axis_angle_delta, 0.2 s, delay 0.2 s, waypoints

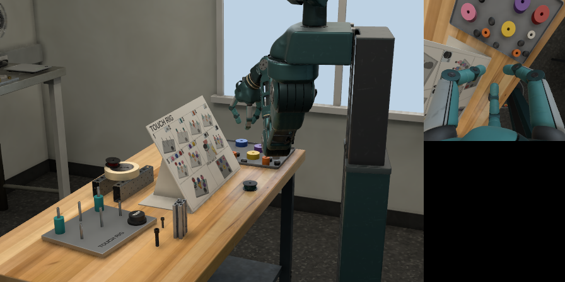R 265 -477 184, 9 -22 -97, -96 23 -14, 38, tips 0 -27 152, 24 14 152, -24 14 152. Base. Camera -6 1558 780, 18 -93 -31, -98 -19 -1

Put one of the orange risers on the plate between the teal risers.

position: -5.7 -4.9 -6.5; rotation: 0.91 0.40 -0.03 11.9; gripper: 3.8; thumb: 0.0 0.0 0.0; index: 0.0 0.0 0.0; middle: 0.1 0.0 0.0
base: 0.0 0.0 0.0
